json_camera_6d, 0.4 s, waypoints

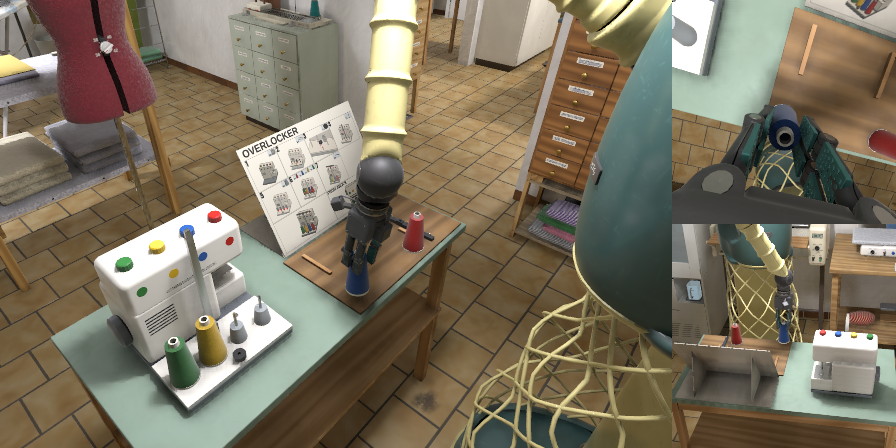R 51 74 989, -13 71 69, 68 -45 58, 35. Camera 794, 0 -79 -61
{"arm": {"position": [0.051, 0.074, 0.989], "rotation": [-0.726, -0.543, 0.422, 0.676, -0.450, 0.584], "gripper": 0.035}}

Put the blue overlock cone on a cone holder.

{"arm": {"position": [-0.059, 0.070, 0.888], "rotation": [-0.726, -0.542, 0.423, 0.676, -0.451, 0.583], "gripper": 0.027}}
